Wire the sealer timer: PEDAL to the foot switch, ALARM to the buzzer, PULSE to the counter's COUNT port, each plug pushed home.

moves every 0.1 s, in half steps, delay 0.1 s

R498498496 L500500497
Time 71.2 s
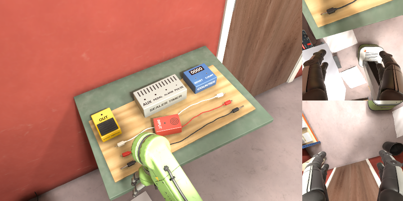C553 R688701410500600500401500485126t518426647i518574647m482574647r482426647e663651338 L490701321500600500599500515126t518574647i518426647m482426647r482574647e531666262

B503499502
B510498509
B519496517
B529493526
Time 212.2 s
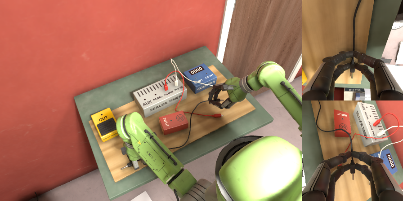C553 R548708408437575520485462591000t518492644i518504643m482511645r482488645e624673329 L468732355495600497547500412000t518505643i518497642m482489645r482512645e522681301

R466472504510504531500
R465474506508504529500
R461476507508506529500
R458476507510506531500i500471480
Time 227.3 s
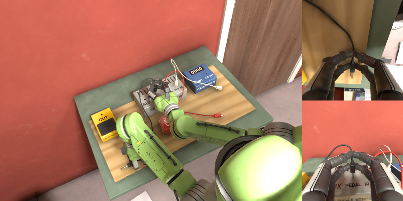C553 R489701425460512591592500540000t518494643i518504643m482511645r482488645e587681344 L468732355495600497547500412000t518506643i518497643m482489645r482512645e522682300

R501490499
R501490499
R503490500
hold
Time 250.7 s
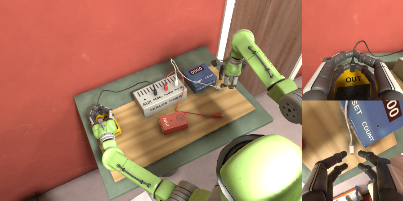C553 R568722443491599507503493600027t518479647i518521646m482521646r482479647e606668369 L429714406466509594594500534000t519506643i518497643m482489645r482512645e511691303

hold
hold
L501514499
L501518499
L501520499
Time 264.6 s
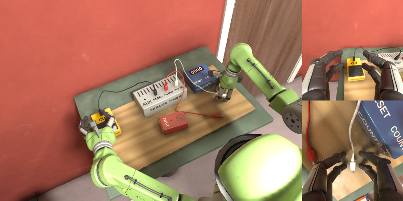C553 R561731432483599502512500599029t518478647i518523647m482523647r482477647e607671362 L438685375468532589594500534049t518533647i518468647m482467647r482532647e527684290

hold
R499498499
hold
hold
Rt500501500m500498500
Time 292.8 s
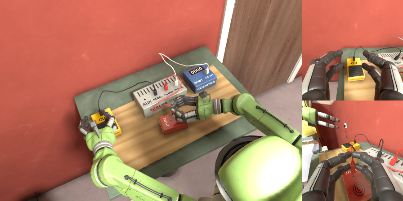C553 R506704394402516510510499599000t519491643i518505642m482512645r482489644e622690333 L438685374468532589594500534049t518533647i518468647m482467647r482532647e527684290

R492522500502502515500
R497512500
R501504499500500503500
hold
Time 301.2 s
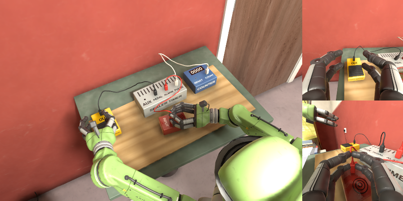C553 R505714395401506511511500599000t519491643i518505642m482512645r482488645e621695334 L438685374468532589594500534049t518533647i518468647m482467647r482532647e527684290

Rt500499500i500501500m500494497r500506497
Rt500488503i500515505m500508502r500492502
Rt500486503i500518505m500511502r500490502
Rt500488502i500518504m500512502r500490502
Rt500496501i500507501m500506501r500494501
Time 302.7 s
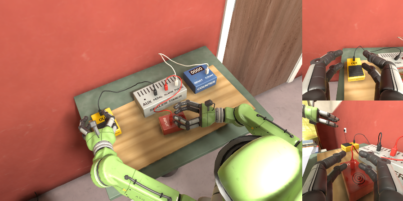C553 R512713394401507511511500599031t519477647i518523647m482523647r482477647e624695331 L438685375468532589594500534049t518533647i518468647m482467647r482532647e527684290

R545460501499494480500m500502500
R538452505499494475500t500497500i500503500m500503500r500497500
R537450507499494472500r500498500
R540452510499494472500t500496500i500505500m500505500r500496500
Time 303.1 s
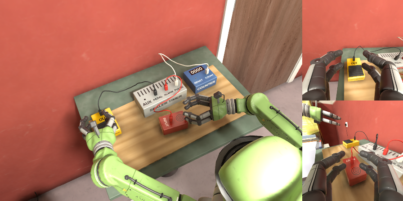C553 R521704395403522507507499600036t519474647i518526647m482526647r482474647e626691327 L438685374468532589594500534049t518533647i518468647m482467647r482532647e527684290

R542454511497496473500t500498500i500502500m500502500r500498500
R542454511498496476500t500495500i500505500m500505500r500495500
R542454511499494477500t500498500i500502500m500502500r500498500
R542456511499494477500t500495500i500505500m500506500r500494500
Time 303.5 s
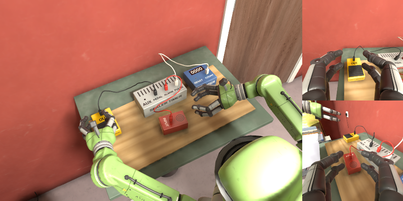C553 R531694397409541503503499600046t519469647i518531647m482530647r482470647e624685329 L438685374468532589594500534049t518533647i518468647m482467647r482532647e527684290

R542458511498496479500t500498500i500502500m500502500r500498500
R531468507499496483500t500496500i500504500m500504500r500496500
R521478503500496489500
hold
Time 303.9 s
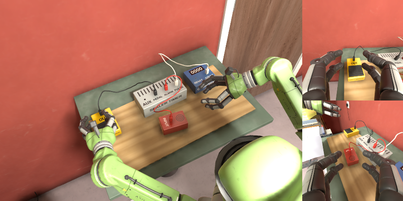C553 R538689399414552501501500600052t519466647i518534647m482534647r482466647e622682332 L438685375468532589594500534049t518533647i518468647m482467647r482532647e527684290

hold
R501498499
hold
hold
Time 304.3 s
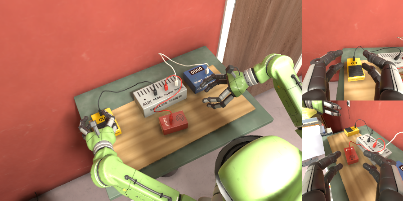C553 R538688399415553500500500600055t519465647i518535647m482535647r482465647e622681333 L438685375468532589594500534049t518533647i518468647m482467647r482532647e527684290

hold
hold
hold
hold
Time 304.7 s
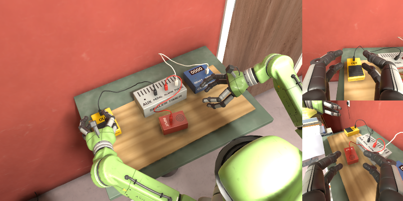C553 R538688399415553500500500600055t519465647i518535647m482535647r482465647e622681333 L438685375468532589594500534049t518533647i518468647m482467647r482532647e527684290

done
